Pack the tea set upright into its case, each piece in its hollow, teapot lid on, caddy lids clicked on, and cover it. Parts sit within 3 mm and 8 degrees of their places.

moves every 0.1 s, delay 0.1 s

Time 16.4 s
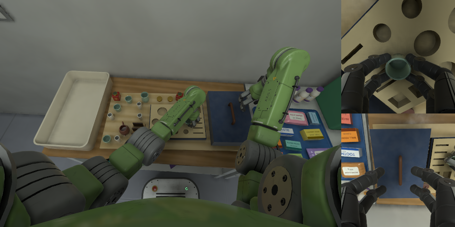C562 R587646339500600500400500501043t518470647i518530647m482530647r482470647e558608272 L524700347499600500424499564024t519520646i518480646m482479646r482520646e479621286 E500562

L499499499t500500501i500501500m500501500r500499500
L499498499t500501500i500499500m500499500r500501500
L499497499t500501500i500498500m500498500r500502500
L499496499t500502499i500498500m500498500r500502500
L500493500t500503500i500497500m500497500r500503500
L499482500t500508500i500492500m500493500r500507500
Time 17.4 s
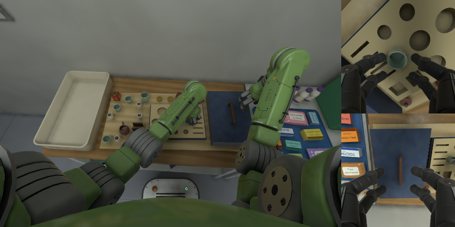C562 R587646339500600500400500501043t518470647i518530647m482530647r482470647e558608271 L520688346500600501424499565043t519529646i518471646m482471647r482529646e473621282 E500562

L449495487499503501500m500499500r500501500e472513478
L446501486499504501500e472513476
L446502487499505501500e474510476
L446502488499506500500e476509476
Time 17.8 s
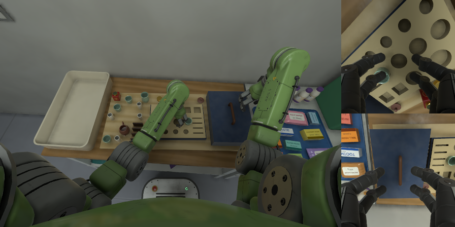C562 R587646339500600500400500501043t518470647i518530647m482530647r482470647e559608272 L500686341500600500427500568044t518530646i518470646m482470647r482530646e462626272 E500562

L446502488500506500500e478508477
L445502487500506501500e481507476
L446501486500506501500e484506478
L447501487499506501500
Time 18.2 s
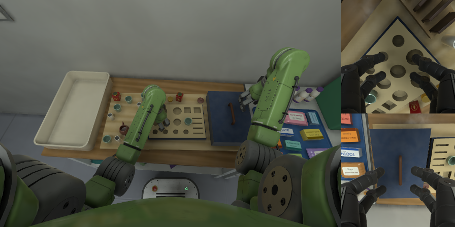C562 R587646339500600500400500501043t518470647i518530647m482530647r482470647e558608272 L478687336500600500433500574044t518530646i518470646m482470647r482530646e453629261 E500562

L447502487499506501500
L447502487500506501500
L448503487500505501500
L448502487500505501500
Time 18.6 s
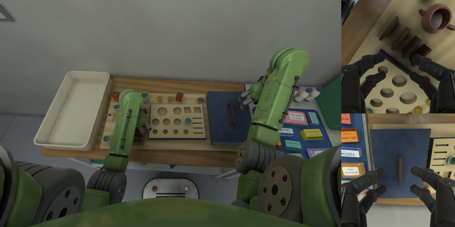C562 R587646339500600500400500501043t518470647i518530647m482530647r482470647e559608272 L456688331500600500440500580044t518530646i518470646m482470647r482530646e450631254 E500562

L447501487500506501500
L447501487500506501500
L447501488500506501500
L447501488500505501500
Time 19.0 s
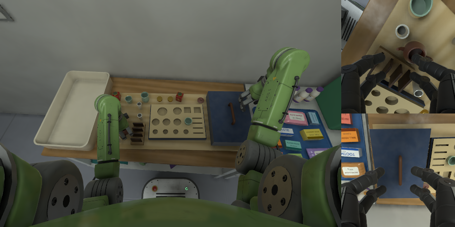C562 R587646339500600500400500501043t518470647i518530647m482530647r482470647e559608272 L434688326500600500447501585044t518530646i518470646m482470647r482530646e449632251 E500562

L448501488500503501500
L455501489500502501500
L465500491
L480499495
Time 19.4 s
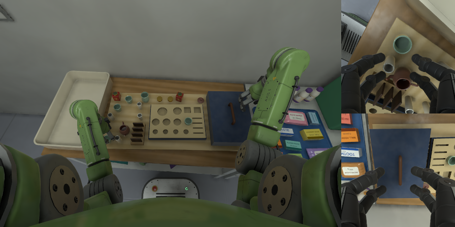C562 R587646339500600500400500501043t518470647i518530647m482530647r482470647e559608272 L414689322501600500451500587044t518530646i518470646m482470647r482530646e447632253 E500562

hold
L499500499
hold
L500501500
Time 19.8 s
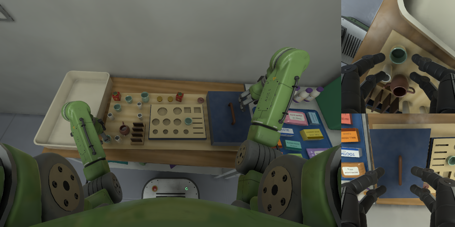C562 R587646339500600500400500501043t518470647i518530647m482530647r482470647e559608272 L411689321500600500451500587044t518530646i518470646m482470647r482530646e447632253 E500562

L501510500
L501520499
L501527499
L501529499500500500500
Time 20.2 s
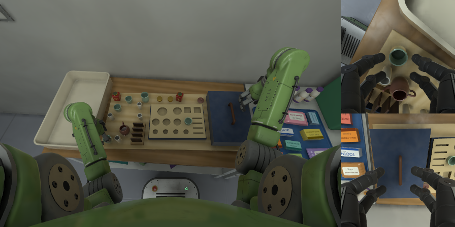C562 R587646339500600500400500501043t518470647i518530647m482530647r482470647e559608272 L411694321500600499451501587044t518530646i518470646m482470647r482530646e447634253 E500562

L500525499
L500518498
L500509499
hold
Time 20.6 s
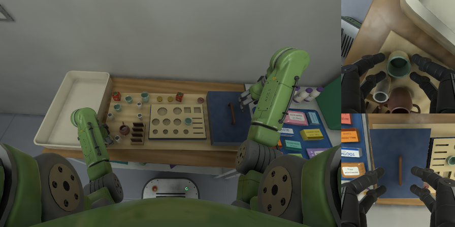C562 R587646339500600500400500501043t518470647i518530647m482530647r482470647e559608272 L411704321500600499451501587044t518530646i518470646m482470647r482530646e447636253 E500562

hold
hold
Lt500495500i500505500m500506500r500495500
Lt500489500i500511500m500511500r500489500
Lt500488500i500511500m500512500r500489500
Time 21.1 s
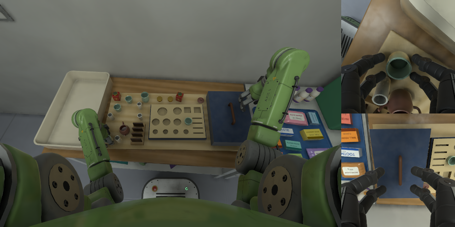C562 R587646339500600500400500501043t518470647i518530647m482530647r482470647e559608272 L411704321500600499451500587036t518526646i518474646m482474647r482526646e447636253 E500562

Lt500498499i500504499m500504499r500496499
Lt500495498i500508497m500508497r500492497
Li500508497m500508497
L500498499r500492498
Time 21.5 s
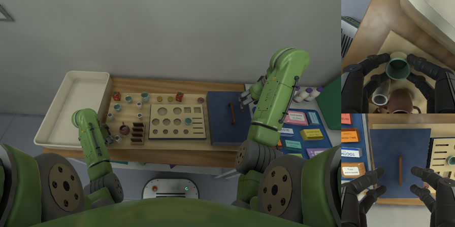C562 R587646339500600500400500501043t518470647i518530647m482530647r482470647e559608272 L411704321500600499451500587025t518521646i518480645m482480646r482521646e447636253 E500562

L500495499i500506499
L499486500
L499472500
L506462502
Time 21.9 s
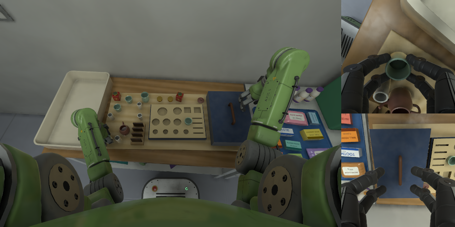C562 R587646339500600500400500501043t518470647i518530647m482530647r482470647e559608272 L411700321500600499451500587024t518520646i518480646m482480646r482520646e447635253 E500562

L519462504
L534471508
L547484511
L554494513
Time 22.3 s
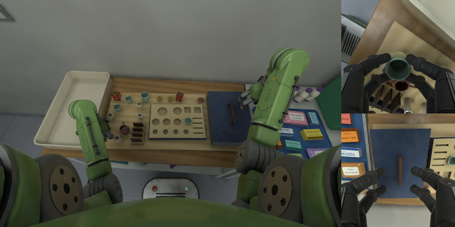C562 R587646339500600500400500501043t518470647i518530647m482530647r482470647e559608272 L421687324499600500451500587024t518520646i518480646m482480646r482520646e448631252 E500562

L557499513
L557500514
L557500514
L557500515e504500516
